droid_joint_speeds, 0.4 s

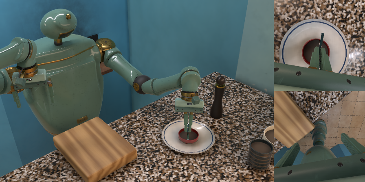R joints 135 55 -95 115 -105 137 -143, 305 -248 234, 0 0 -100, -42 -91 0, 110. L joints 70 1 9 54 139 137 83, 639 224 61, 29 -29 -91, -71 -71 0, 4. Torso joints 657. Camera 1272 -524 851, -67 52 -53, 63 78 -3

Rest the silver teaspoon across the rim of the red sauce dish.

[0.00, -0.01, 0.00, 0.00, 0.00, 0.00, 0.01, 0.00, -0.02, 0.02, 0.04, -0.02, 0.01, -0.04, -0.03, 1.00, 0.000]
